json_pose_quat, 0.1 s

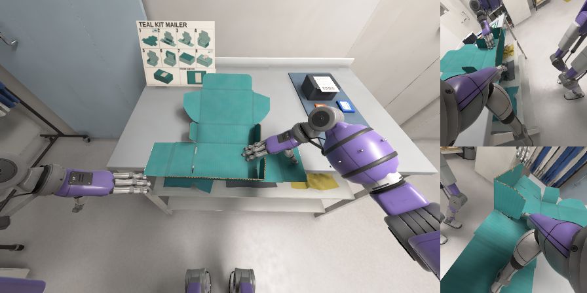R 450 -196 818, 0 -9 -100, 7 99 -9, 96, tips 24 -31 114, 26 141 100, 6 156 99, -18 147 95. L 286 305 874, -4 10 -99, -33 94 10, 96, tips 17 31 114, 27 -143 97, 4 -153 102, -18 -145 97. Base. Head 0 54. Camera 150 0 1326, 58 0 -81, 0 -100 0
{"right": {"position": [0.450, -0.196, 0.818], "rotation": [0.001, 0.037, 0.998, -0.045], "gripper": 0.096, "thumb": [0.024, -0.031, 0.114], "index": [0.026, 0.141, 0.100], "middle": [0.006, 0.156, 0.099], "ring": [-0.018, 0.147, 0.095]}, "left": {"position": [0.286, 0.305, 0.874], "rotation": [0.010, 0.169, -0.984, -0.051], "gripper": 0.096, "thumb": [0.017, 0.031, 0.114], "index": [0.027, -0.143, 0.097], "middle": [0.004, -0.153, 0.102], "ring": [-0.018, -0.145, 0.097]}, "base": [0.000, 0.000, 0.000], "head": [0.001, 0.951]}

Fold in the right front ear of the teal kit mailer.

{"right": {"position": [0.448, -0.196, 0.810], "rotation": [-0.003, 0.040, 0.998, -0.054], "thumb": [0.029, -0.030, 0.114], "index": [0.025, 0.136, 0.106], "middle": [0.005, 0.148, 0.107], "ring": [-0.018, 0.147, 0.096]}, "left": {"thumb": [0.017, 0.032, 0.114], "ring": [-0.018, -0.145, 0.098]}, "head": [0.003, 0.950]}
